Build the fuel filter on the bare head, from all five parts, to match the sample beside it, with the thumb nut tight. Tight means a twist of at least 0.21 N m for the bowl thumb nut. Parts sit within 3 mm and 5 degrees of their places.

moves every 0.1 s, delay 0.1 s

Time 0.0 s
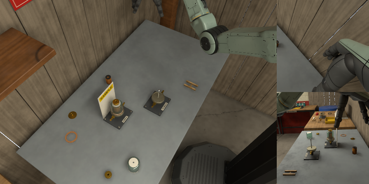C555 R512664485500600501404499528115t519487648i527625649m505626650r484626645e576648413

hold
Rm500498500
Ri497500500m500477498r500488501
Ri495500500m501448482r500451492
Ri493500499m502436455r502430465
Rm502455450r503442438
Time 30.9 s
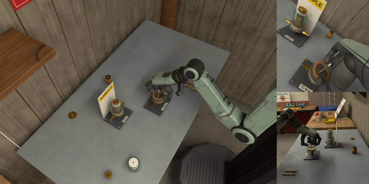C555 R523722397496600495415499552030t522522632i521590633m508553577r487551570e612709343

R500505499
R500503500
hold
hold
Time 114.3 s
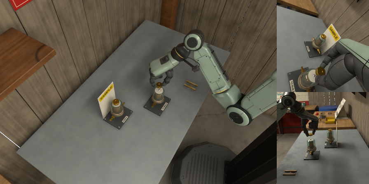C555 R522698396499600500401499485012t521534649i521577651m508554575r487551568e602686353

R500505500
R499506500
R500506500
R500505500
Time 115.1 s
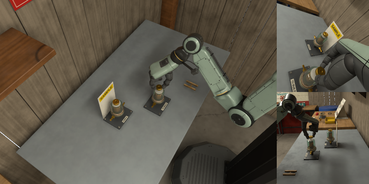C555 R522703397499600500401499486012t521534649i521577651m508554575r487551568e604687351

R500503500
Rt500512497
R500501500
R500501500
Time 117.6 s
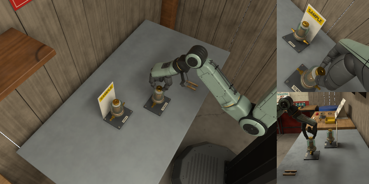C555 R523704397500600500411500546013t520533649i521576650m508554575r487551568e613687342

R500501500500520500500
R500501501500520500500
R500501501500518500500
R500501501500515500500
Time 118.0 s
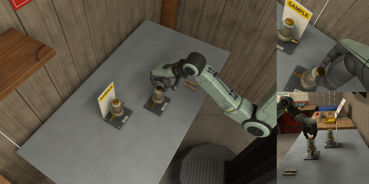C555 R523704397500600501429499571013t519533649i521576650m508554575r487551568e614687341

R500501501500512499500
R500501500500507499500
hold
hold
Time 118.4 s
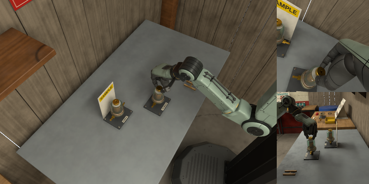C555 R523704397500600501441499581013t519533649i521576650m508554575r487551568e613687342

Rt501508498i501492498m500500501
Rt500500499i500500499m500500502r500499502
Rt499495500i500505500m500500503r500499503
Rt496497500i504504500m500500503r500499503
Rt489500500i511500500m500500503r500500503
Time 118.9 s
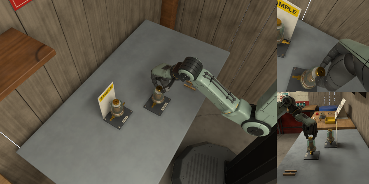C555 R523704397500600501441500581017t519530648i521579650m508554578r487550570e613687342

Rt484506500i515494500
Rt485509500i514491500m500500502r500500502
Rt492509500i507492500
Rt501509500i500492499m500500502
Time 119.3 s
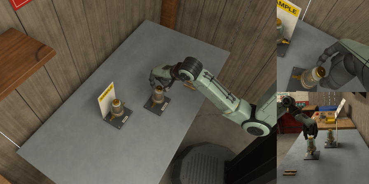C555 R523705397500600501441500580008t501536649i539573650m508554581r487550573e613687342

Rt507510500i495491498r500500501
Rt508509500i494491498
Rt508505500i495494499
Rt509504500i495495498r500500501
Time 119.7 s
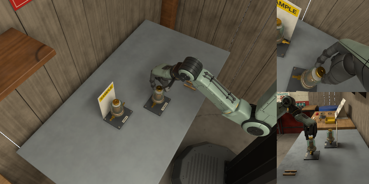C555 R523704397500600501441500580001t503542649i537569651m508554582r487550574e613687342

Rt511503499i494495497m500500501
Rt512504498i493495497
R500500500t512504498i492495497
Rt513506498i492494497
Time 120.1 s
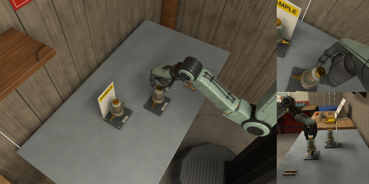C555 R523705397500600501441500580008t508536649i532573651m508554583r487550575e613687342

Rt512507498i492493498
Rt511509498
hold
Rt504499500i499502500
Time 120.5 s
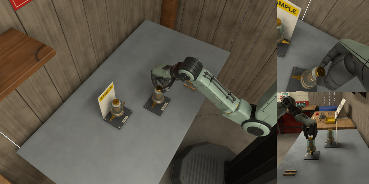C555 R523705397500600501441500580013t519533649i521576651m508554583r487550575e613687342

Rt502496500i499505500
Rt499496499i500504499
Rt492499499i507502499
Rt484504500i514497500
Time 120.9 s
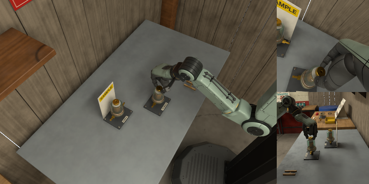C555 R523704397500600501441500580019t520529649i521580650m508554583r487550575e613687342

Rt482509500i517492500
Rt488510500i512490500
Rt497509500i503491499
Rt505509500i496491499
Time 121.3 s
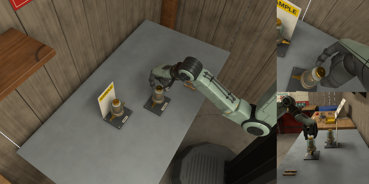C555 R523704397500600501441500580006t501538649i540571650m508554583r487550575e613687342

Rt508509499i494491498
Rt508505500i495494499
Rt508504500i495495498
Rt509504500i494495498
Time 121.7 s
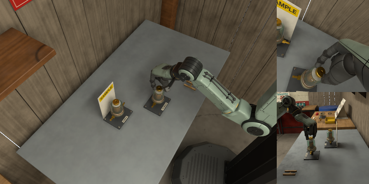C555 R523704397500600501441500580002t503541649i536569651m508554583r487550575e613687342

Rt510504499i493496497
Rt512504498i493496497
Rt513505498i492495497
Rt513506498i493494498
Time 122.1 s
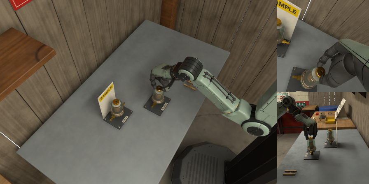C555 R523705397500600501441500580009t510536649i530574650m508554583r487550575e613687342

Rt512508498i494492498
hold
Rt504500500i497501500
Rt503497500i499504500
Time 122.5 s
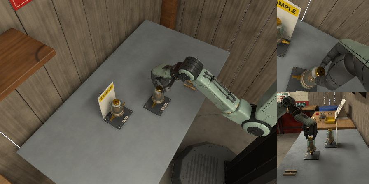C555 R523705397500600501441500580013t519533649i521576651m508554583r487550575e613687342

Rt501496500i499504500
Rt495498499i504503499
Rt487502500i512499500
Rt482507500i517494500
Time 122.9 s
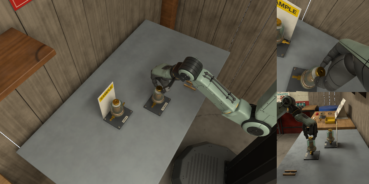C555 R523704397500600501441500580019t517529649i523580650m508554583r487550575e613687342

Rt484509500i514491500
Rt493510499i506491499
Rt502510499i498491498
Rt508510499i495490498
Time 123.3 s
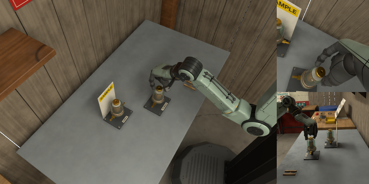C555 R523704397500600501441500580004t500539649i539570650m508554583r487550575e613687342

Rt509505500i495493499
Ri495494499
Rt509504500i495495498
Rt510504499i494495497
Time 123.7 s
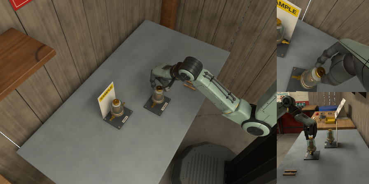C555 R523704397500600501441499580002t504540649i536569651m508554583r487550575e613687342

Rt512504499i493496497
Rt513504498i492495497
Rt513506498i492494497
Rt512507498i492493498
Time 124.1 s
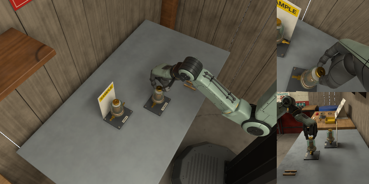C555 R523705397500600501441500580010t511535649i528574651m508554583r487550575e613687342

Rt511509498
Rt506500500i497501500
Rt504498500i499503500
Rt502496500i499504500
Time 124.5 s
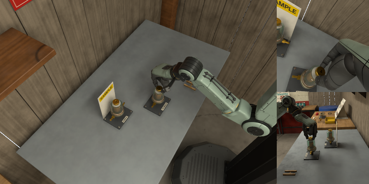C555 R523704397500600501441500580015t520532649i521577651m508554583r487550575e613687342

Rt498497500i502503500
Rt490500500i509500500
Rt483505500i515495500
Rt482510500i516491500
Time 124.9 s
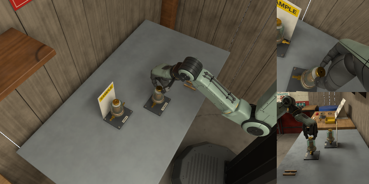C555 R523704397500600501441500580018t514529649i527580651m508554583r487550575e613687342

Rt490510499i510491499
Rt499510499i501492499
Rt506510499i495491498
Rt508508499i494491498
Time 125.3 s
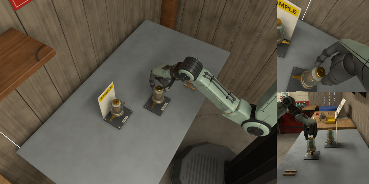C555 R523704397500600501441500580001t502541649i538569650m508554583r487550575e613687342

Rt508505500i495494498
Rt509504500
Rt510503500i495495498
Rt511503499i493496498
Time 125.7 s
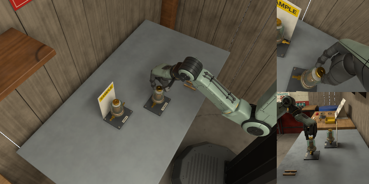C555 R523704397500600501441500580003t504540649i535570651m508554583r487550575e613687342

Rt512504498i492496497
Rt513505498i492495497
Rt513507498i493493497
R500500500t511508498i494492498
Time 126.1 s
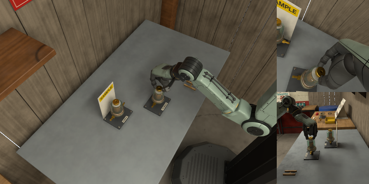C555 R523705397500600501441500580012t513534649i526575651m508554583r487550575e613687342

Rt510510498
Rt504499500i498502500
Rt502496500i499504500
Ri500504500
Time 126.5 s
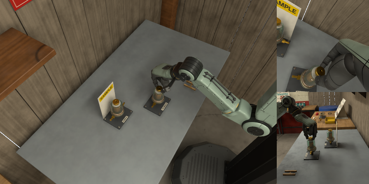C555 R523705397500600501441500580015t520531649i520577651m508554583r487550575e613687342

Rt494499500i506502500
Rt486503500i514498500
Rt482508500i517493500
Rt486510499i512491499
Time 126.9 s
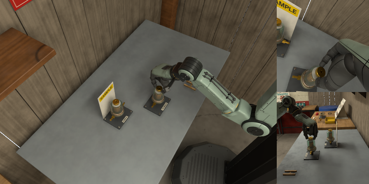C555 R523705397500600501441500580017t510531649i531579651m508554583r487550575e613687342

Rt495510499i504491499
Rt503510499i497491498
Rt508509499i495490498
Rt508505501i495493499
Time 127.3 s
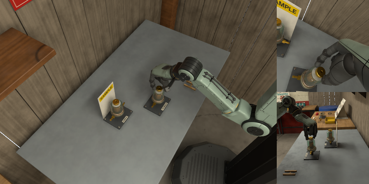C555 R523705397500600501441500580001t502541648i538568650m508554583r487550575e613687342

Rt508504500i495494498
Rt509504500i494495498
Rt511504499i494496497
Rt512504499i493496498
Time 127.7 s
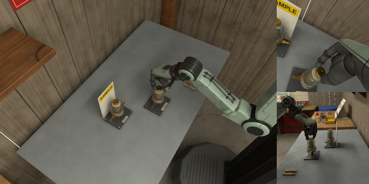C555 R523705397500600501441500580004t505539649i534570651m508554583r487550575e613687342

Rt513505498i492495497
Rt513506498i492494498
Rt513508498i493493498
Rt511509498
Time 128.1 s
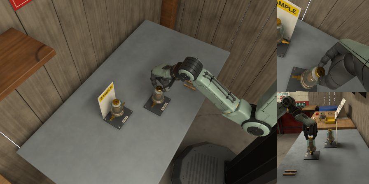C555 R523705397500600501441500580012t514533649i524576651m508554583r487550575e613687342

Rt506500500i498501500
Rt503497499i499503499
Rt502496499i499504499
Rt497498500i503503500
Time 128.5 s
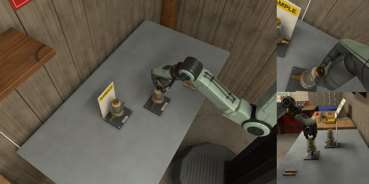C555 R523705397500600501441500580017t520531649i521578650m508554583r487550575e613687342

Rt489501500i510500500
Rt482506500i516494500
Rt483510500i515491500
Rt491510500i508491500
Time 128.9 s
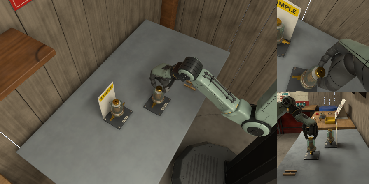C555 R523705397500600501441500580014t506532649i534577651m508554583r487550575e613687342

Rt501510500i500491499
Rt508510499i495490498
Rt508508499i494491498
Rt508504500i495494498
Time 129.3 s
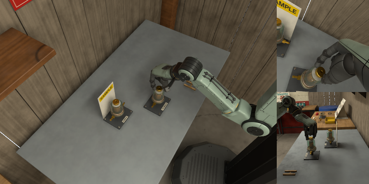C555 R523705397500600501441500580001t503542649i538568650m508554583r487550575e613687342

Rt509504500i495495498
Rt510503499i494496497
Rt512504499i493496498
Rt513504498i492496497
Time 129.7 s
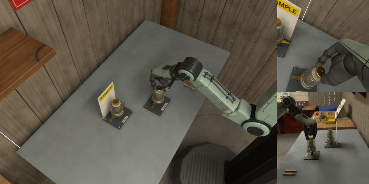C555 R523705397500600501441500580006t506538649i534571651m508554583r487550575e613687342

Rt513506498i492494497
Rt513507498i493493497
Rt511509498i495492498
Rt509510498
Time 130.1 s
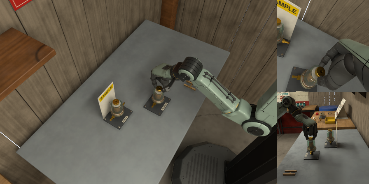C555 R523705397500600501441500580013t516533649i523576650m508554583r487550575e613687342

Rt504499500i498502500
Rt503496500i499505500
Rt500496500i501504500
Rt492499500i507501500
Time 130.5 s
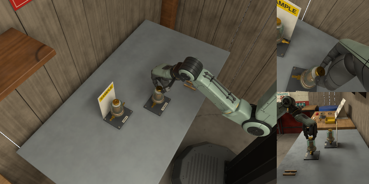C555 R523705397500600501441500580018t521530649i520579651m508554583r487550575e613687342

Rt484504500i514496500
Rt482509500i517492500
Rt488510499i512491499
Rt497510499i503491499
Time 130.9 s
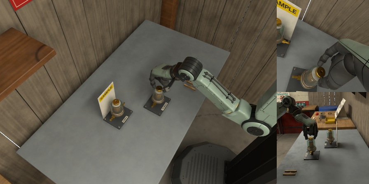C555 R523705397500600501441500580011t503535649i538575651m508554583r487550575e613687342

Rt505509499i496491498
Rt508509499i494491498
Rt508505500i495494498
Rt509504500i495494498
